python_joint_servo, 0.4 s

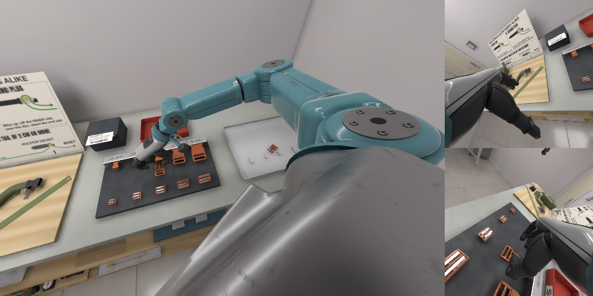R joints 79 48 -92 106 75 -41 -2, 475 -126 57, 1 2 -100, 49 87 2, 25, tips 16 19 107, 16 75 108, 6 43 75. L joints 52 36 -24 129 41 -115 44, 462 226 227, 0 0 -100, -100 0 0, 96, tips 15 12 123, 21 -106 124, 4 -106 125. Torso joints 330. Base. Head -49 52. Camera 110 -57 529, 41 -47 -78, -75 -66 0
right.servo_j([1.371, 0.843, -1.602, 1.844, 1.317, -0.708, -0.034])
right.gripper.move(0.025)
right.move_thumb(0.016, 0.019, 0.107)
right.move_index(0.016, 0.075, 0.108)
right.move_middle(0.006, 0.043, 0.075)
left.servo_j([0.904, 0.631, -0.421, 2.252, 0.714, -2.008, 0.766])
left.gripper.move(0.096)
left.move_thumb(0.015, 0.012, 0.123)
left.move_index(0.021, -0.106, 0.124)
left.move_middle(0.004, -0.106, 0.125)
torso.move(0.330)
base.move(0.000, 0.000, 0.000)
head.move(-0.850, 0.899)

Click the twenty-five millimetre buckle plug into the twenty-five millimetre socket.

right.servo_j([1.371, 0.843, -1.603, 1.845, 1.316, -0.707, -0.033])
right.gripper.move(0.065)
right.move_thumb(0.015, -0.010, 0.124)
right.move_index(0.015, 0.105, 0.124)
